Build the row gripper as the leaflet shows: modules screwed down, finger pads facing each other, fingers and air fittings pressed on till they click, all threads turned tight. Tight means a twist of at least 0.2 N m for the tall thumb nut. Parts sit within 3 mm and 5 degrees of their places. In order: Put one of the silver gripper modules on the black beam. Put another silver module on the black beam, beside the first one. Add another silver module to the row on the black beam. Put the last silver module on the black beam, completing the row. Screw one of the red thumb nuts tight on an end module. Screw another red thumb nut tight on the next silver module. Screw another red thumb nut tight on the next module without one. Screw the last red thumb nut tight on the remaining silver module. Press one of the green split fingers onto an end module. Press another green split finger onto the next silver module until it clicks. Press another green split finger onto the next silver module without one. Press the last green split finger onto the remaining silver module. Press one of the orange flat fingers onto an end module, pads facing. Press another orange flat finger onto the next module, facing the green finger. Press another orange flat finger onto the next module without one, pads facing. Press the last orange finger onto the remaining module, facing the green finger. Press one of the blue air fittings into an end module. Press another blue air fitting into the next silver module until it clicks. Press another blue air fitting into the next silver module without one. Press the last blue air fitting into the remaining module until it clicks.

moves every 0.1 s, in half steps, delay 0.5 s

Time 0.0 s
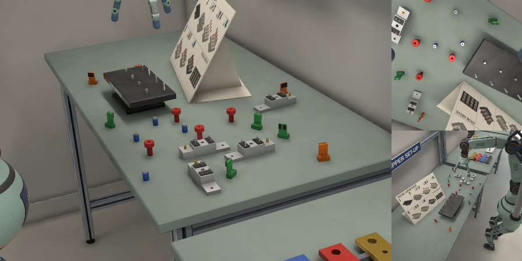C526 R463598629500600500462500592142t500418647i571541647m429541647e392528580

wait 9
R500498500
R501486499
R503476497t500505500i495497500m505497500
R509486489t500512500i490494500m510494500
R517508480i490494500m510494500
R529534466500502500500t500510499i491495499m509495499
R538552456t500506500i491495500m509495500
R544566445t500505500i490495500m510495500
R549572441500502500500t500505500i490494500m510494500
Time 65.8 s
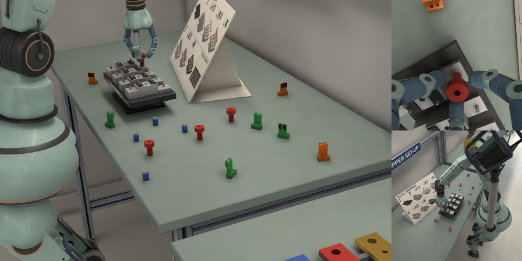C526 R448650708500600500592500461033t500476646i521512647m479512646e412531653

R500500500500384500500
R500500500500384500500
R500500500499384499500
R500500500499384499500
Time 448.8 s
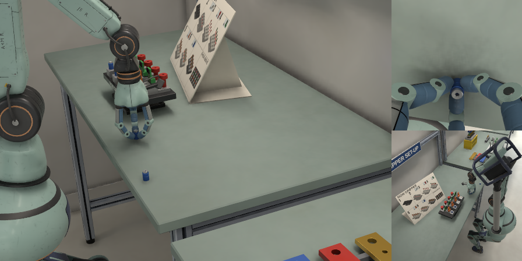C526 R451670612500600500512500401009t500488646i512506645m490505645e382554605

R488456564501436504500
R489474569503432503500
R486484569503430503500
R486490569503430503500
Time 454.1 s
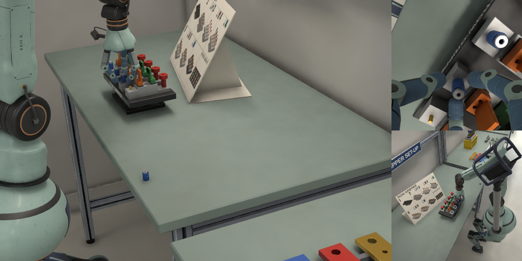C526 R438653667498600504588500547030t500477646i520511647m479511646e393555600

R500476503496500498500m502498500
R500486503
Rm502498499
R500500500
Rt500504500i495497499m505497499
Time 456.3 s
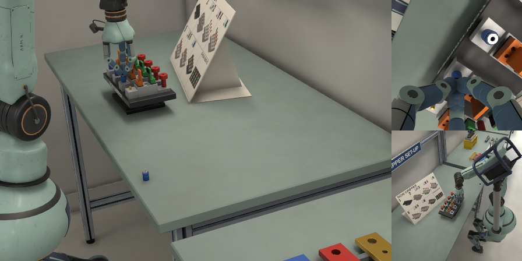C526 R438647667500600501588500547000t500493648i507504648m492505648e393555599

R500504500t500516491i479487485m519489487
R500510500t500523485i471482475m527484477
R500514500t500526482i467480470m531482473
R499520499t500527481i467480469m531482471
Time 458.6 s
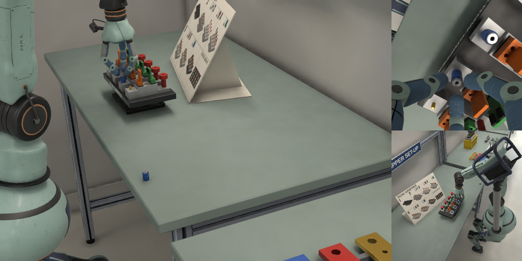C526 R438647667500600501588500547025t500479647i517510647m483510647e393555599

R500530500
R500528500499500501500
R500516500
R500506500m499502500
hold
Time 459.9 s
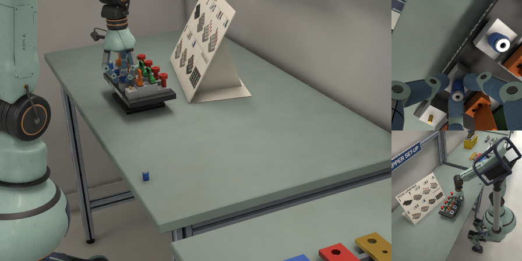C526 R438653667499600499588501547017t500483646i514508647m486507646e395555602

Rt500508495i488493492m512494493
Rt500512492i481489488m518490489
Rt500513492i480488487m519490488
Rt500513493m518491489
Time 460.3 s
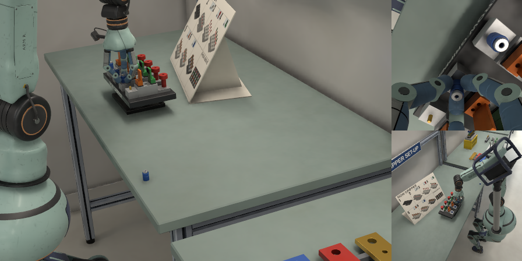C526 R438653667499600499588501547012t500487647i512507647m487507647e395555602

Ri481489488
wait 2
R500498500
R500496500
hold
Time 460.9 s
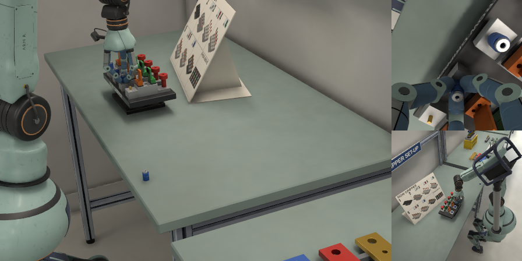C526 R438653667499600499588502547009t500488645i511507646m489505645e395555602

R500496500
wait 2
Rt500506497i490494495m509496495
R500498500t500501500i499500500m501500500
Rt500498500i502501500m498501500
Rt500496500i503502500m497502500
Rt500493499i505503499m495503499
Rt500493500i505503500m495504500
hold
Rt500498501
R500498500m498502502
R500480500m497503502
R501458499
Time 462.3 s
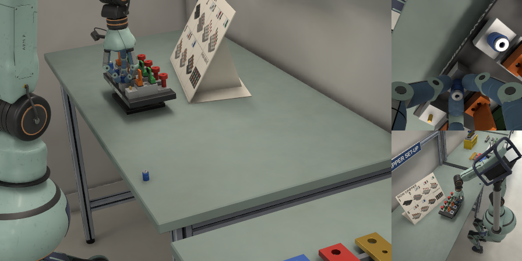C526 R438653667499600499588501547019t500482646i515509646m485508645e395555602

R500430497500502500500m499501500
R505410493500506500500
R514416477499516499500m501499500
R527436458499530499500t500501500i499499500m502499500
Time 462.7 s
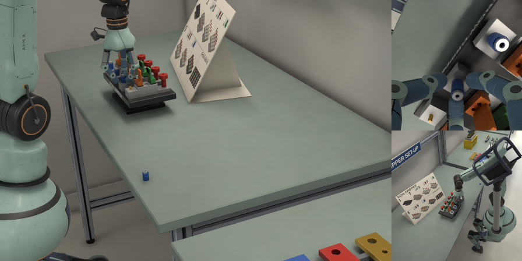C526 R438652667499600498588502547025t500479646i518510647m482509646e394555602

R542470436500546500500i499500500m501499500
R553502418500558500500
R556522410497564500500
R557532407499566499500
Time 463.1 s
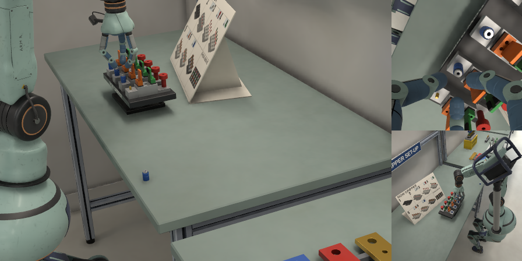C526 R439636666499600499590501544027t500479647i518511647m481511647e390555596

R555538406499568499500
R552538405497566497500
R547540402496568498500
R540540400499568499500
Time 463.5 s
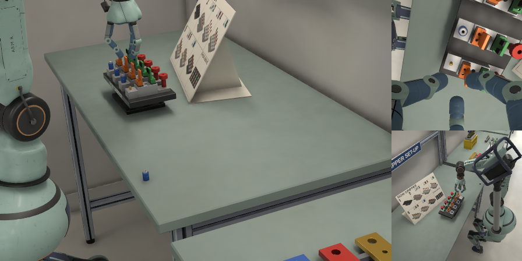C526 R448632651499600499600501510025t500480647i517510647m482510647e384554596

R532540397497568497500
R521540394497570497500
R511540392499570499500
R504540393497568500500
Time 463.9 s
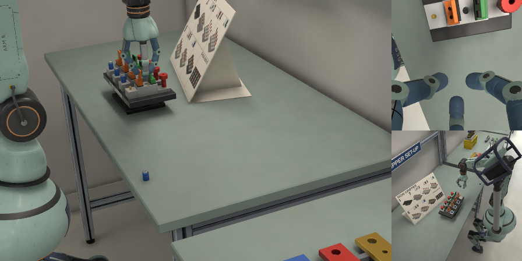C526 R460639631499600500592501460025t500480647i517511647m482510647e383554602

R496538394497566500500
R488538393496566498500
R484538391497566500500
R484538391497566500500
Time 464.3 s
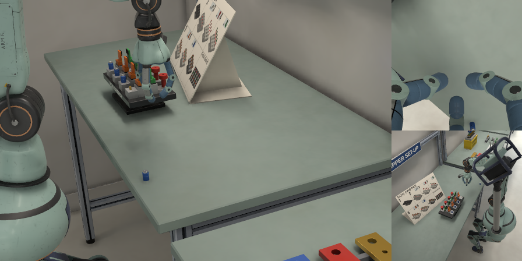C526 R466648608499600501560501420025t500480647i517511647m482510647e386555607

R486538397497562500500
R486536406497558500500
R487530428497544500500
R493524453497528500500
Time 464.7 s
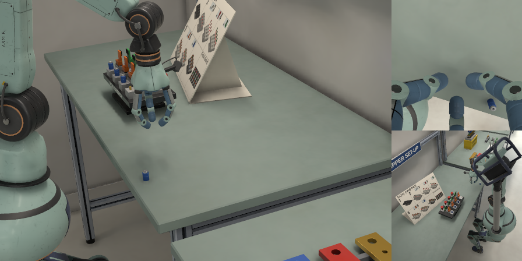C526 R465656585499600501514501401025t500480647i517511647m482510647e392555609

R496514477497514500500
R499506493
hold
hold
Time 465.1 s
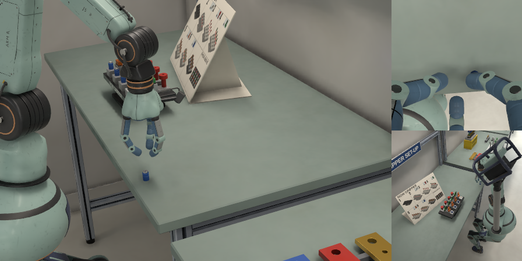C526 R462663564500600501470501405025t500480647i517511647m482510647e401557605

R500518503
R500534506t500505500i496497500m505497500
R500538503
R499532501i496497500
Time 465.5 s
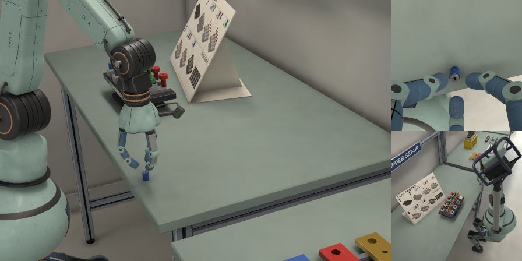C526 R461666560500600500461500408025t500480647i517511647m482510647e403557604

R499520501t500503499i495497498m505497498
Rt500501500i499500500m501499500
Ri499500500
Rt500501499i498499499m502499499
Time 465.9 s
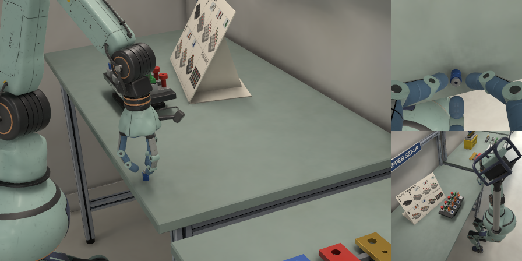C526 R461670561500600500461500408021t500482647i516510647m484509647e405557602

Rt500506497i492495496m509495495
Rt500511495i486492492m515492492
Rt500512494i485491491m515491491
hold
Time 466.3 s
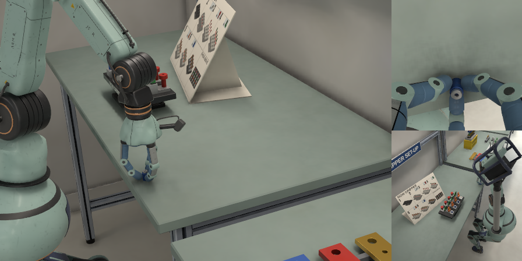C526 R461674561500600500461500408013t500485646i513507646m487507647e407558602

Rm513492492
Ri487492492
hold
hold
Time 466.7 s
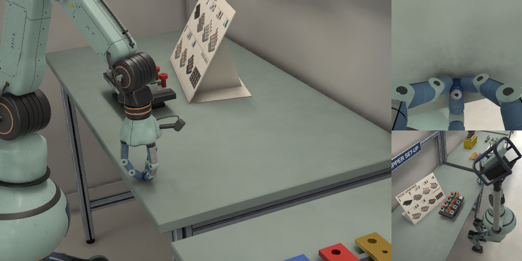C526 R461674561500600500461500408009t500487646i511507646m490506646e407558602

R501484504
R503468513
R508466536500496500500
R512472562501492501500
R518474583503490500500i488491492m512491492
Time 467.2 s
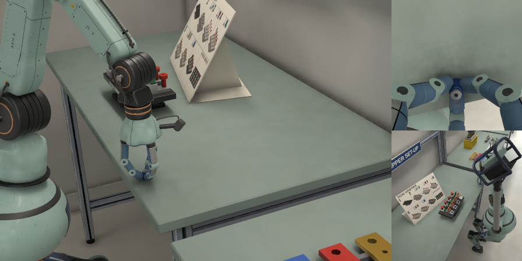C526 R461674561500600500461500408009t500487646i510507645m490506645e407558602

R520470598501490499500
R519468603501490499500
R516468603503488500500
R509468604504488499500
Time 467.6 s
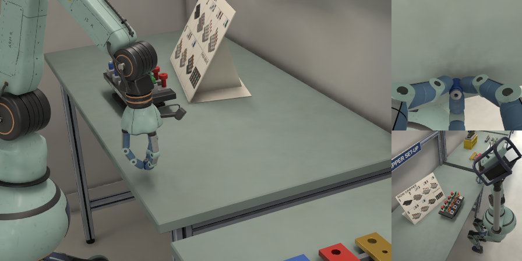C526 R463667568500600500464499407009t500487646i510507645m490506645e401557605

R502468605504488499500
R492466606503488500500
R482466604503488500500
R471468600504488499500
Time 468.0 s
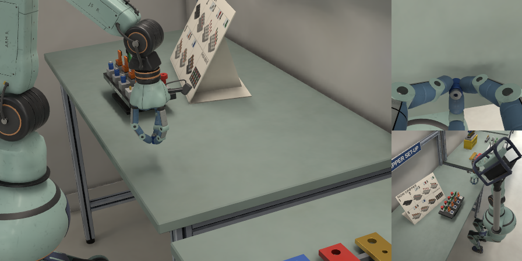C526 R467661590500600500472500404009t500487646i510506645m490506645e393555608

R463468600504488499500
R455468596503488500500
R452468593503488500500
R448468592503490500500
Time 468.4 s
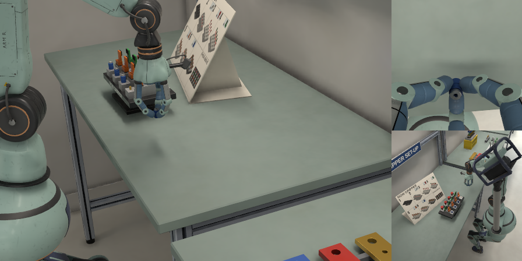C526 R465653612501600500480500402009t500487646i510506645m490506645e386555606

R448472589503490500500i489490492
R454488578503490500500
R464508562503492503500
R476524540503496503500
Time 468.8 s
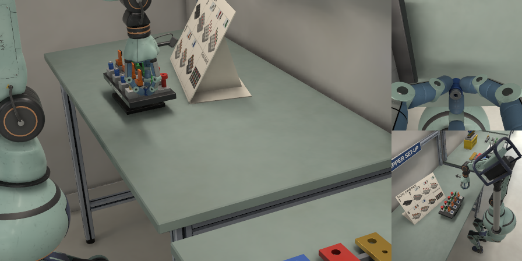C526 R456646633502600501489501401009t500487646i510506645m490506645e380554599

R489532521
R497522505
Rt500512494m511491493
hold
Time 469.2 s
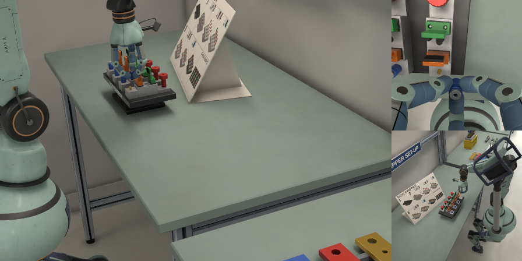C526 R446643649502600501496502400009t500486646i510506645m490506645e383554594

R500500500
R500502500
R500506500
R500510500503498500500
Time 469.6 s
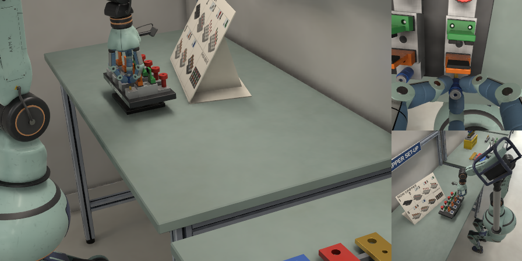C526 R445648652502600502497502400009t500486646i510506645m490505645e385554595

R500510500
R500510500
R500512500
R500512500
R500512500
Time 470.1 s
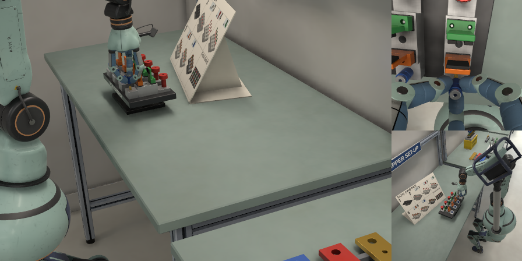C526 R445649652502600503497503400009t500486646i510506645m490505645e385554595

R500510500
R500506500i489491493m510490493
hold
hold
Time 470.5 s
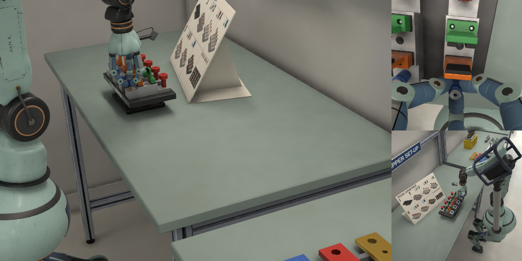C526 R445651652501600504497504400009t500486646i510506645m490505645e385554596

hold
hold
hold
Rt500510495i492493495m508493495
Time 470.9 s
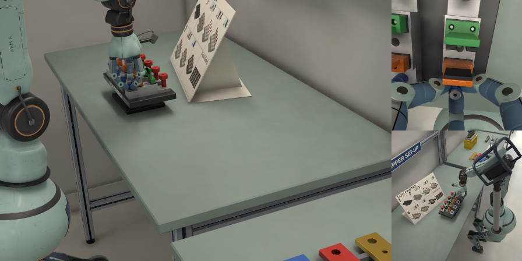C526 R445653652502600504497504400009t500486646i510506645m490505645e386554596

R500500500t500503498i497498498m503498498
Rt500499500i501501500m499500500
Rt500497500i503502500m497502500
Rt500495500i504502500m496502500
Rt500492500i508504500m492505500
Rt500494500i507504501m493505501
hold
Ri504502502
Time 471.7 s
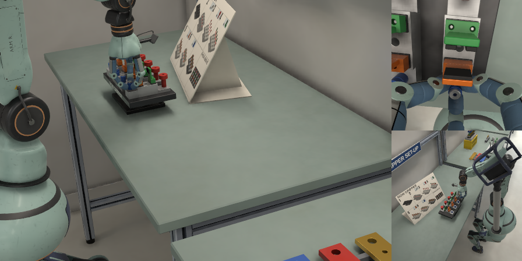C526 R445653652502600504497504400013t500484646i512507645m488506646e386554596

Ri504502502
Rt500500501i505502502
hold
hold
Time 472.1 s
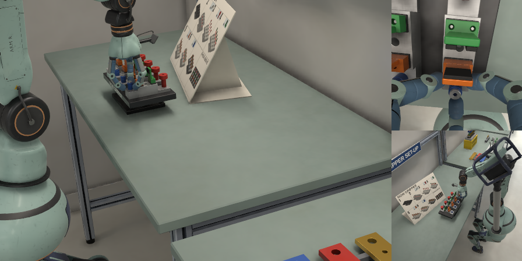C526 R445653652502600504497504400027t500477646i517510645m481510646e386554596

R500490503499500501500i503500501
R500478503497500503500
R500474503496500501500i500499500
R500476503494500502500i498499499
hold
R500496500
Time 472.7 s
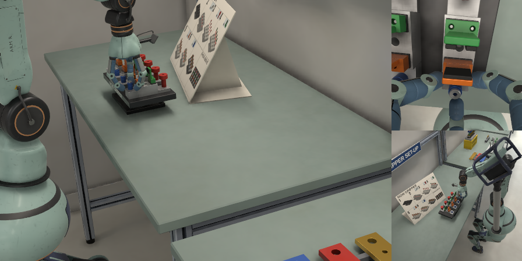C526 R445653652501600503497504400031t500477647i521513647m480511646e386554596

hold
Rt500506500i495497500m504498500
hold
Rt500506500m504498500
